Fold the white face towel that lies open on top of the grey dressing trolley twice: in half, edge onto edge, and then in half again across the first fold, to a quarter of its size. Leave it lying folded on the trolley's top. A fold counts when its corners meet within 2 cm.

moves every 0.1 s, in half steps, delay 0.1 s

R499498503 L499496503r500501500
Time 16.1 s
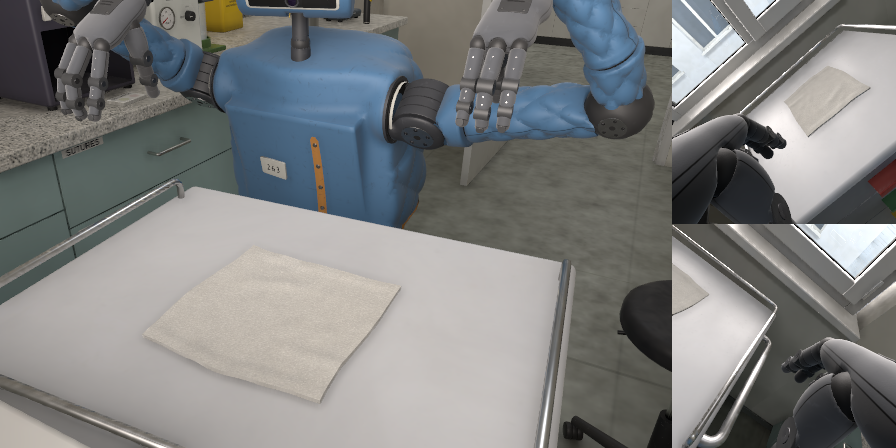C528 R431553439500600500455500411096t517487622i529606624m506607625r482607621e387529513 L550548420500600500545500589096t517513622i529394623m506393625r482393621e609558458

R496498505 L489502493t500495502i499506501m500506500r501506500
R493498508 L470508476t500489502i499511501m500512500r501512500
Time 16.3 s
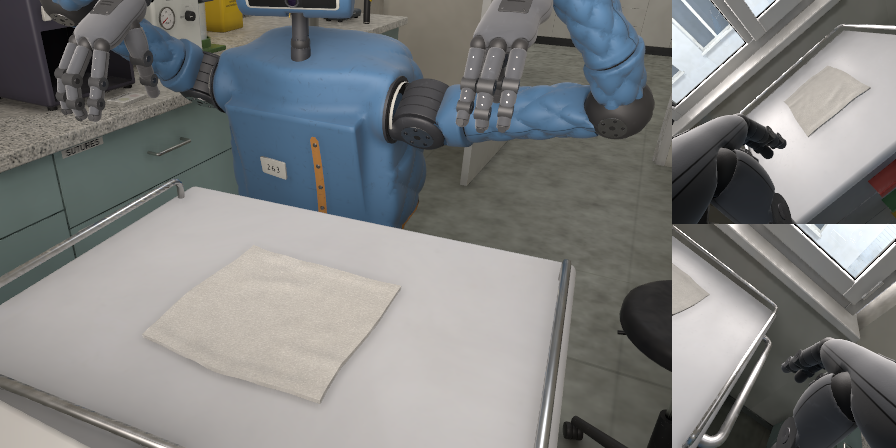C528 R431553439500600500455500411096t517487622i529606624m506607625r482607621e388529513 L550548420500600500545500589096t517512622i529394624m506393625r482394621e609558458

R490498510 L453516458i499511501m500512500r501512500
R488498511 L439522443t500489500i499512500m500512500r501512500
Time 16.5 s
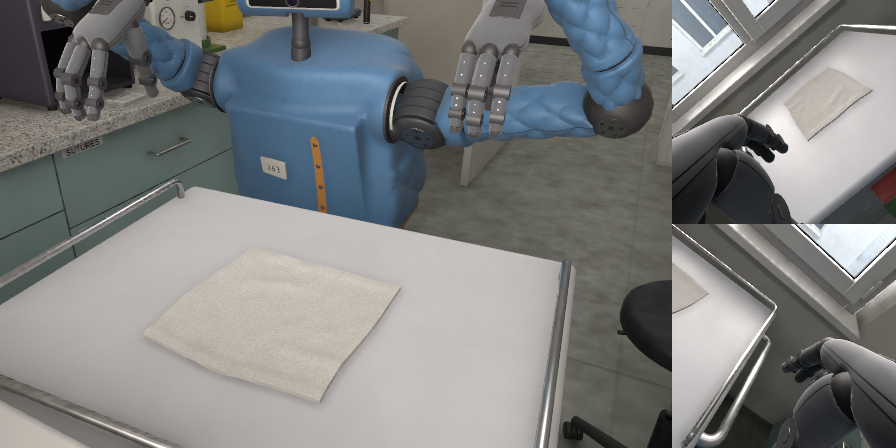C528 R430553440500600500455500411096t517487622i529606624m506607625r482607621e386530514 L544550415500600500545500589082t517503624i528405625m506404625r483404621e607556456

R489496513 L433524437500498500500t500490500i499512500m500512500r501512500
R487496514 L431524436t500490500i499511500m500512500r501512500
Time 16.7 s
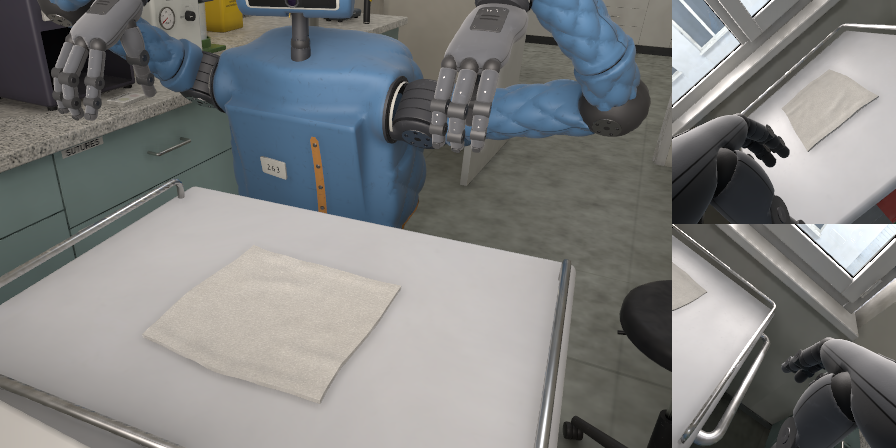C528 R429554441500600500455500411096t517487622i529606624m506607625r482607621e385530515 L537553407500600501544499590068t517497624i527413625m506411625r484412621e603554452

R487496514 L431524436500500500500t500489500i499511500m500512500r501512500
R487498514 L431524436t500490500i500505500m500505500r500505500
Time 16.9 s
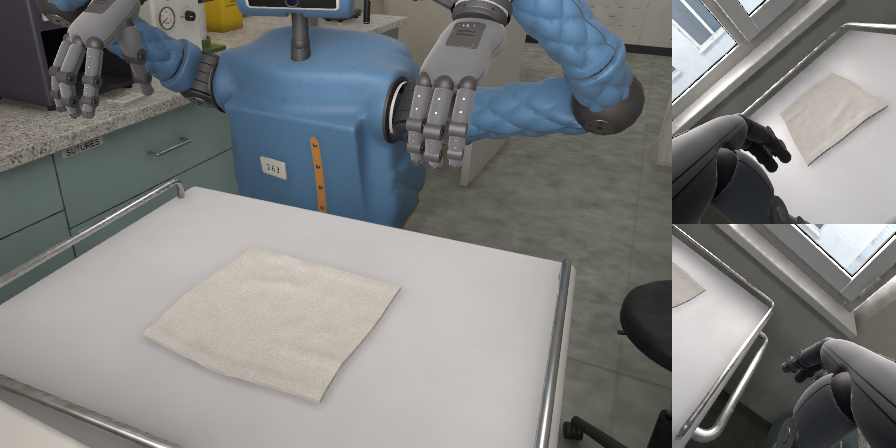C528 R428553442500600500455500411096t517487622i529606624m506607625r482607621e385530516 L532555402500600501544499590059t517492624i527418625m506417625r484418621e601553450

R489498513 L431526436t500492500i500505500m500505500r500504500
R489498513 L430526434500498500500t500498500i500503500m500502500
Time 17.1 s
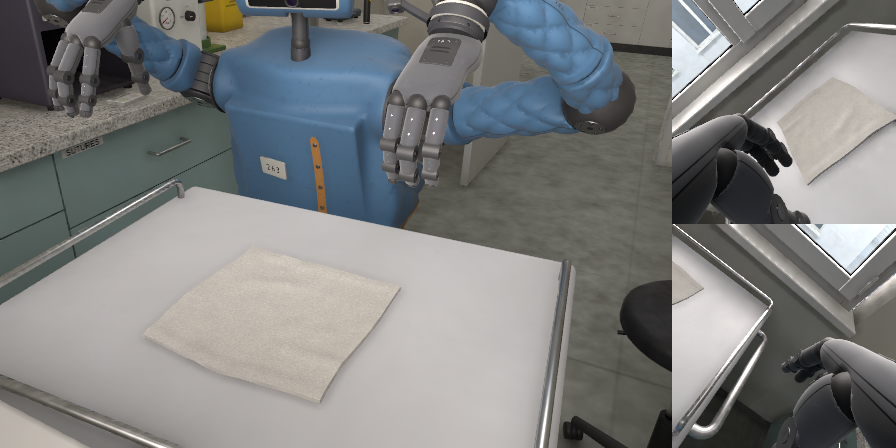C528 R426553443500600500455500411096t517487622i529606624m506607625r482607621e383530517 L524558395500600502545498590048t517486624i526422625m506421625r485422621e595552446

R487496514 L431524433t500489498i499510498m500506499r500502500
R487496514 L432524435t500500499i500501500m500501500
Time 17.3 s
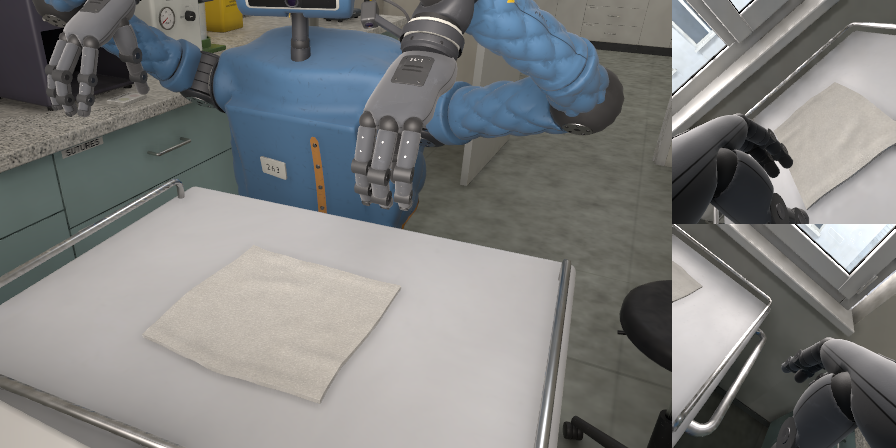C528 R425553444500600500455500411096t517487622i529606624m506607625r482607621e382531518 L515562385501600503544497590040t517482624i526426624m506424624r485423621e586550439

R487498514 L431524436t500492499i500503500m500503500
R489498513 L431524436t500503501i500496501m500499501e423490466
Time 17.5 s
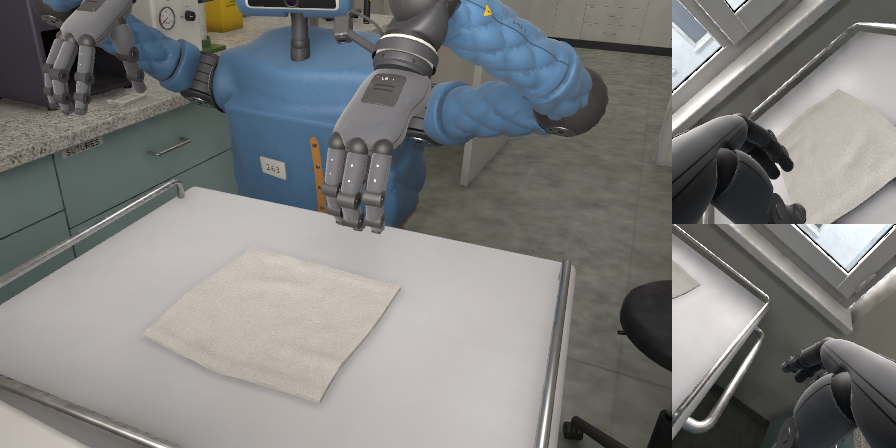C528 R424553445500600500455500411096t517487622i529606624m506607625r482607621e381531519 L509564380501600503544497590038t517480623i526427624m506425624r485424621e582550437

R487498514 L431524436499500498500m500499500
R487496514 L432522435
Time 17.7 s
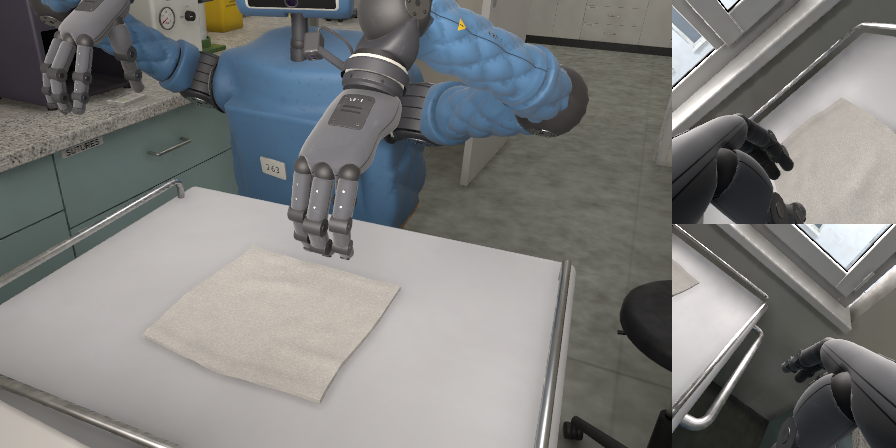C528 R423554446500600500455500411096t517487622i529606624m506607625r482607621e380531520 L502568373501600503544497590037t517479623i526426625m506425625r485424621e574549434

R487496514 L430524434
R489498513 L432524435498498501500
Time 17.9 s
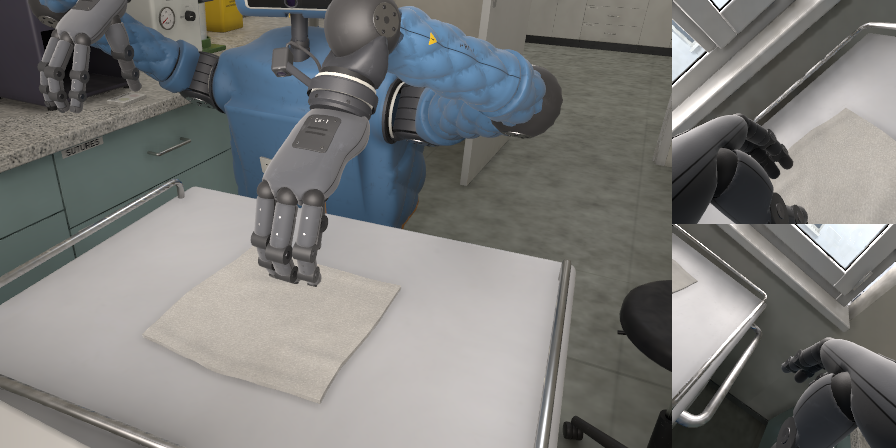C528 R421553448500600500455500411096t517487622i529606624m506607625r482607621e378532522 L492571363502600503544496590041t517482624i526425625m506424625r485424621e560549430

R491498512 L440520444
R492498509 L454514457
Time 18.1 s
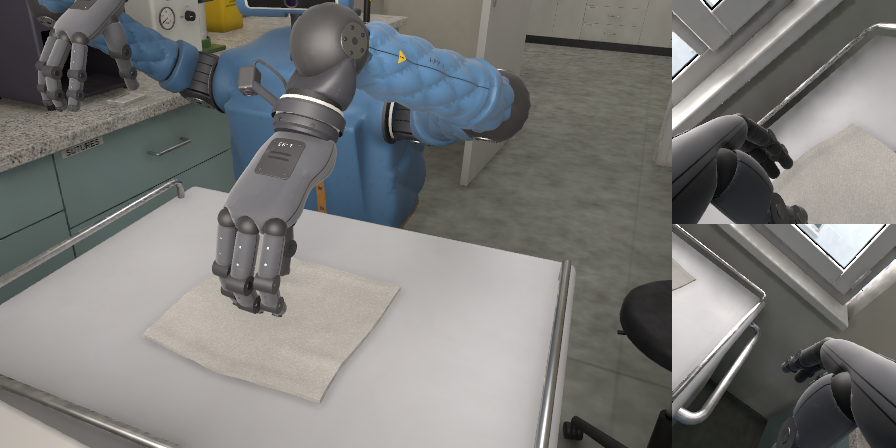C528 R420553449500600500455500411096t517487622i529606624m506607625r482607621e377532523 L485574357502600504543496590041t517482624i526425625m506424624r485424621e549550428

L474506476
L491498492
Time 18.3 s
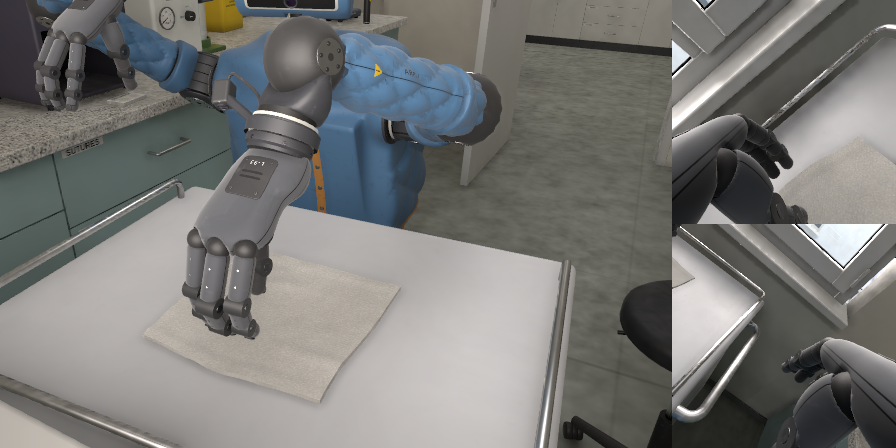C528 R419553449500600500455500411096t517487622i529606624m506607625r482607621e377532523 L482575354502600503543496590041t517482624i526425625m506424624r485424621e543551428

hold
L502496503500500500500
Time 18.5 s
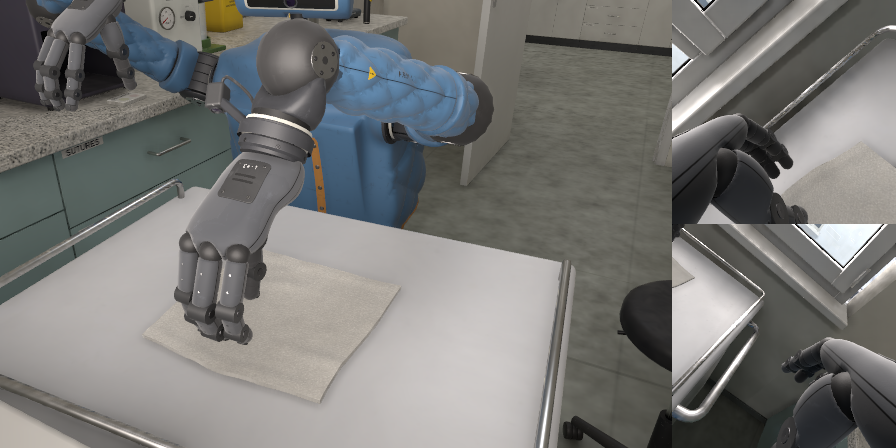C528 R419553449500600500455500411096t517487622i529606624m506607625r482607621e377532523 L482575353502600503543497590041t517482624i526425625m506424624r485424621e543551428

hold
R499498503 L500498504
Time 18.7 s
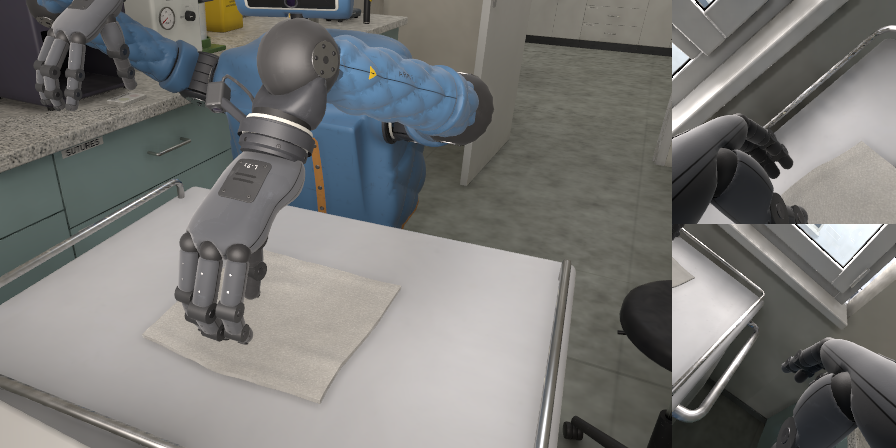C528 R419553449500600500455500411096t517487622i529606624m506607625r482607621e377532523 L482575353502600503543496590041t517482624i526425625m506424624r485424621e543550428

hold
R500496504
R501496506
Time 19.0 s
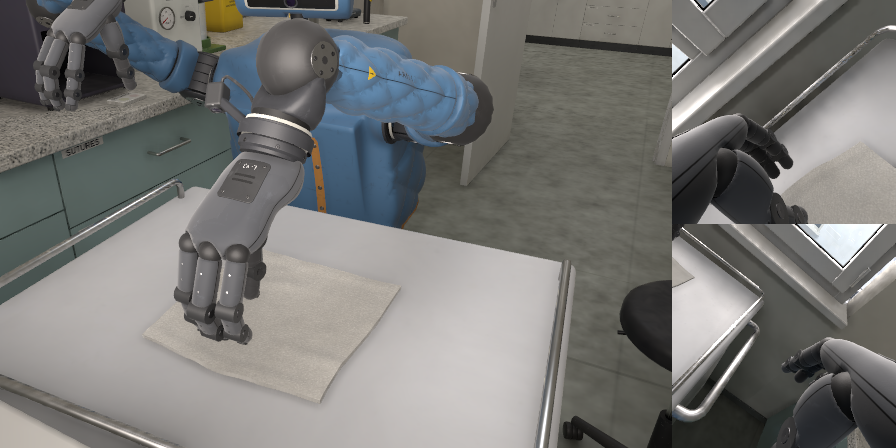C528 R419553449500600500455500411096t517487622i529606624m506607625r482607621e377532523 L482575353502600503543496590041t517482624i526425625m506424624r485424621e543551428

hold
hold
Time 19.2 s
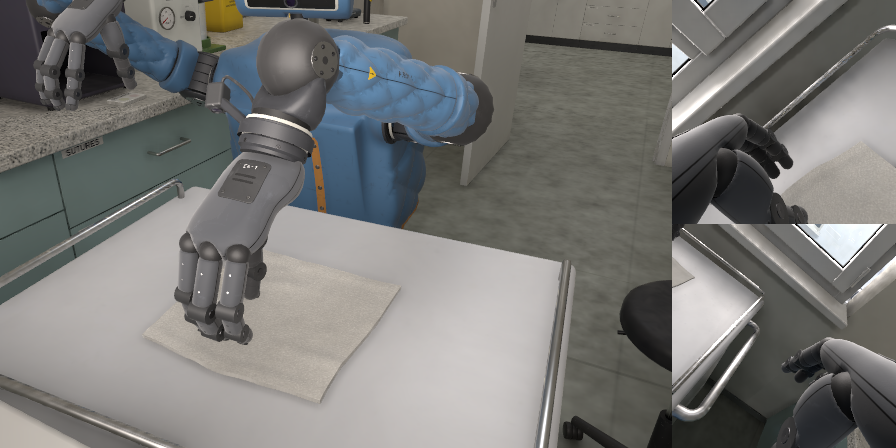C528 R419553450500600500455500411096t517487622i529606624m506607625r482607621e377532523 L482575353502600503543496590041t517482624i526425625m506424624r485424621e543551428

L498500501
L494518490
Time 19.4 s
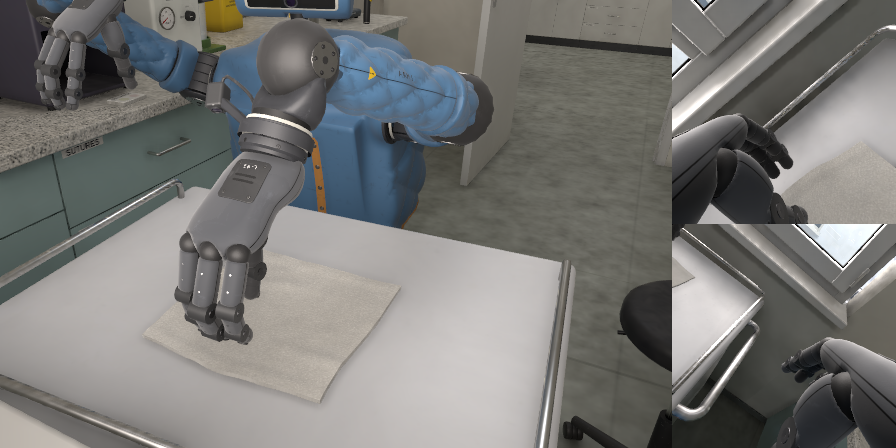C528 R419553450500600500455500411096t517487622i529606624m506607625r482607621e377532523 L482575353502600503543496590041t517482624i526425625m506424624r485424621e543551428

L491536480
L493544481
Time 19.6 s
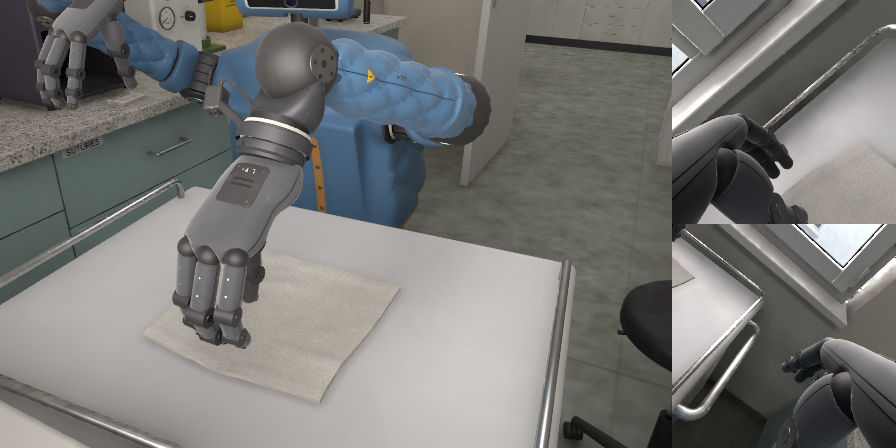C528 R419553450500600500455500411096t517487622i529606624m506607625r482607621e377532523 L481577352502600503543496590041t517482624i526425625m506424624r485424621e541551428

R501496502 L495540491e486516496
L500530500
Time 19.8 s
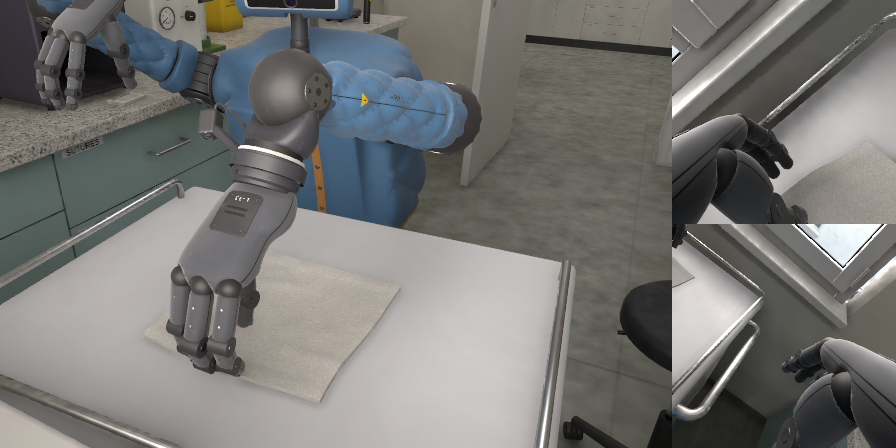C528 R419553450500600500455500411096t517487622i529606624m506607625r482607621e377532523 L480582349502600504543496590041t517482624i526425625m506424624r485424621e539554427

L502520503
hold
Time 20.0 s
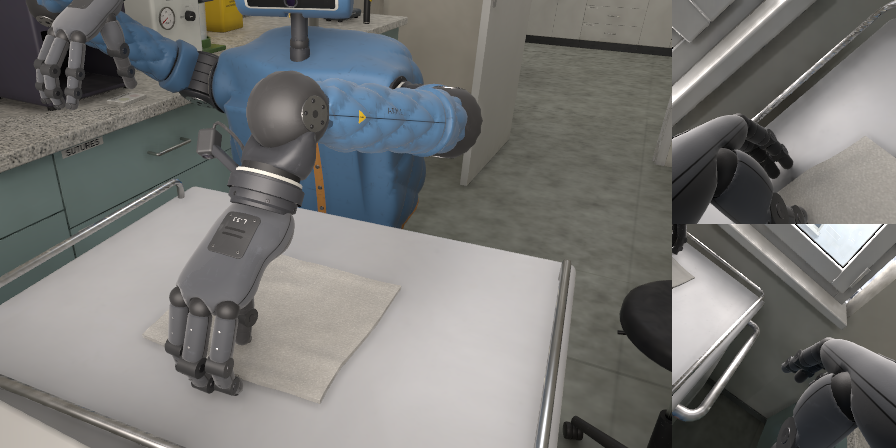C528 R419553450500600500455500411096t517487622i529606624m506607625r482607621e377532523 L480586349502600503543496590041t517482624i526425625m506424624r485424621e541555427

L500506504
Li500499500
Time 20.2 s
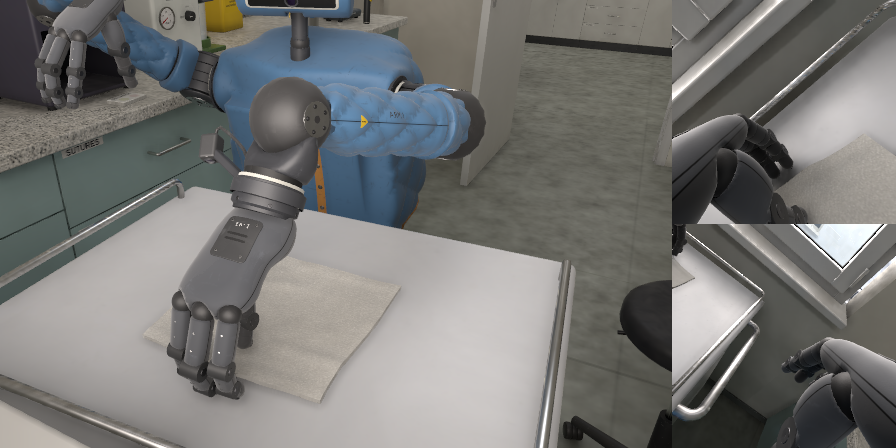C528 R419553450500600500455500411096t517487622i529606624m506607625r482607621e377532523 L480587349501600503543497590041t517482624i526425625m506424624r485424621e541555427

hold
Lt500496500i500503500m500503500r500503500
Lt500494500i500505500m500505500r500505500
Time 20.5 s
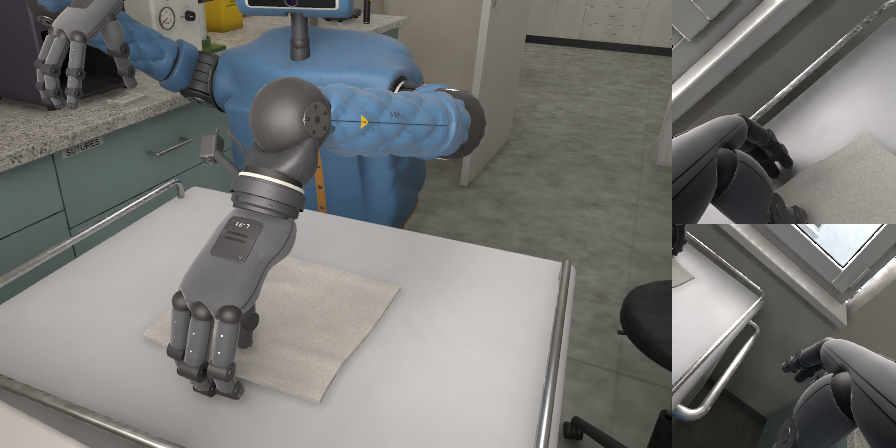C528 R419553450500600500455500411096t517487622i529606624m506607625r482607621e377532523 L480587349501600503543497590041t517482624i526425625m506424624r485424621e541555427

Lm500505500r500505500
Lt500495500i499506500m500505500r500505500
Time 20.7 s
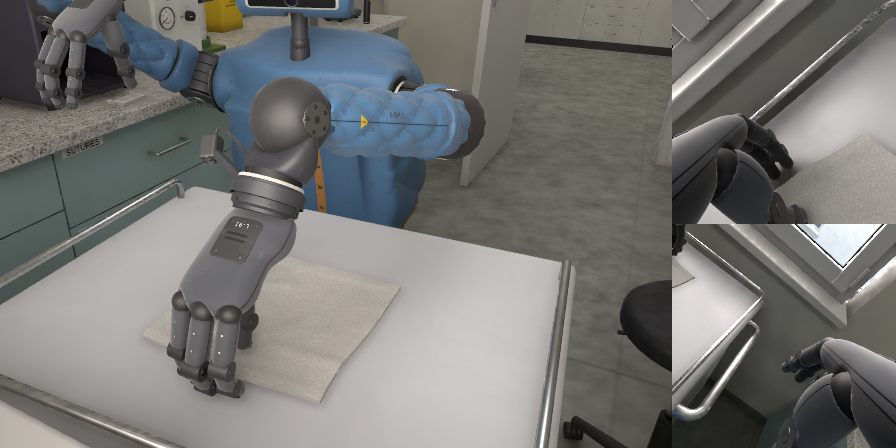C528 R419553450500600500455500411096t517487622i529606624m506607625r482607621e377532523 L480587349501600503543497590035t517479624i526427625m506428625r485427621e541555427

Lt500495500i499505500m500505500r500505500
Lt500494500i499506500m500505500r500505500
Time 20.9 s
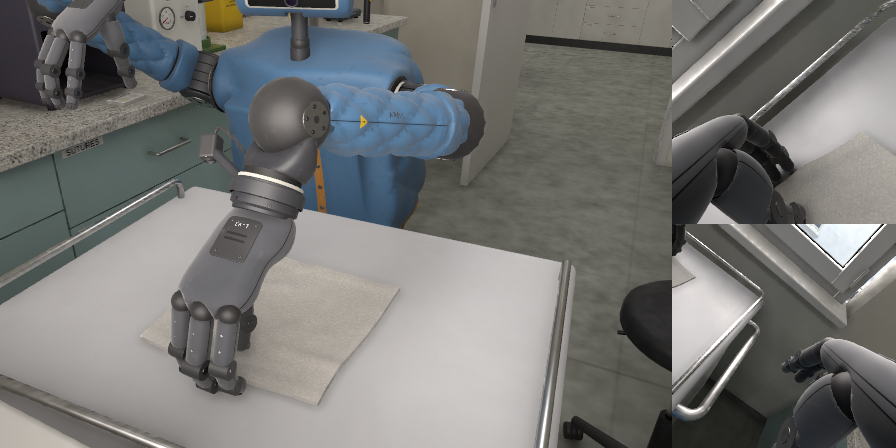C528 R419553450500600500455500411096t517487622i529606624m506607625r482607621e377532523 L480587349501600503543497590032t517478624i526429625m506430624r485429621e541555427

Lt500494500i499506500m500505500r500505500
Lt500494500i499506500m500505500r500505500
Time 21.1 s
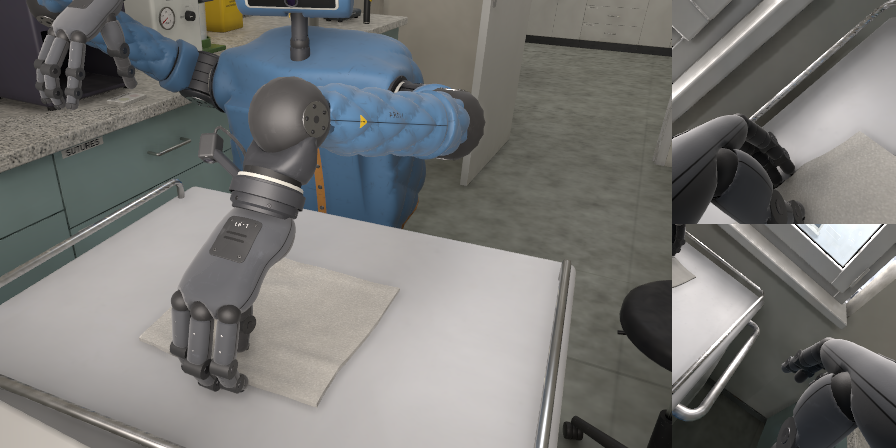C528 R419553450500600500455500411096t517487622i529606624m506607625r482607621e377532523 L480587349501600503543497590026t516476624i525432625m506433625r486433621e540555427

Lt501493500i499506500m500505500r500505500
Lt501493499i499506499m500505500r500505500
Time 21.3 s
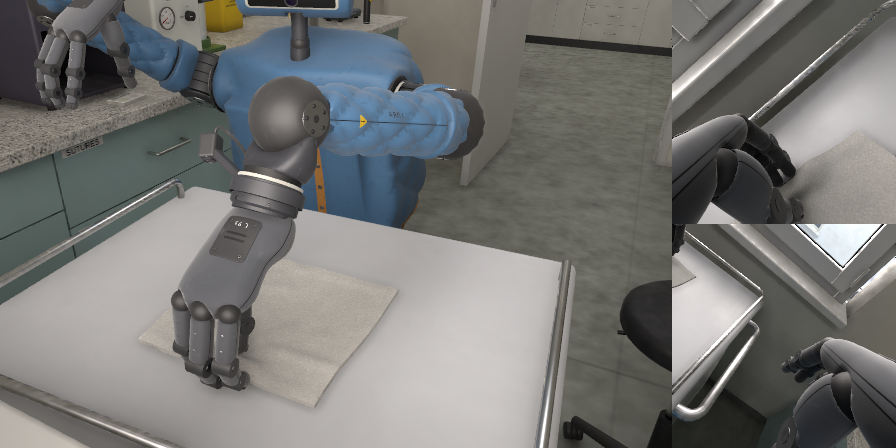C528 R419553450500600500455500411096t517487622i529606624m506607625r482607621e377532523 L480586349501600503543496590021t516473624i525436625m506436625r486436621e540555427

Lt501492499i499507499m500505500r500505500
Lt500493499m500505500r500506500
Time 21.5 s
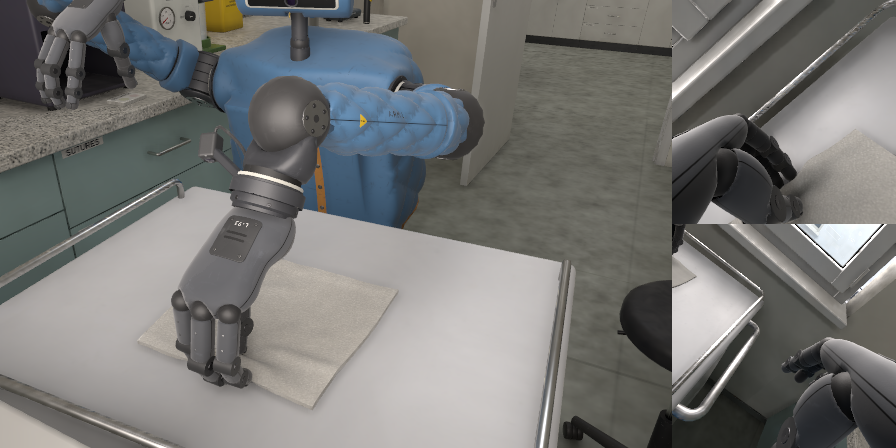C528 R419553450500600500455500411096t517487622i529606624m506607625r482607621e377532523 L480587349502600503543496590012t516470624i525441625m506440625r486440621e540555427

L501506502i500504500m500505500r501506500
Lt501500500i500504500m500505500r501506500
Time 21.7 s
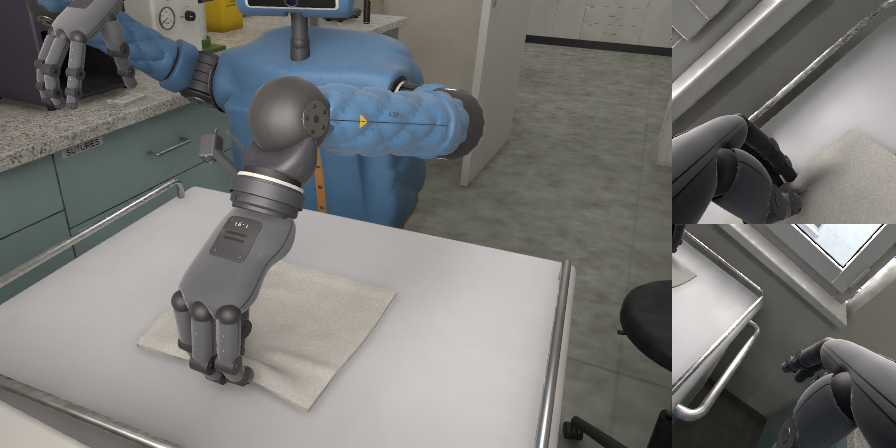C528 R419553450500600500455500411096t517487622i529606624m506607625r482607621e377532523 L480587349502600503543496590007t516467624i524444624m506443625r487443621e540555427

Li500505500m500506500r501506500
Li499506500m500506500r501506500
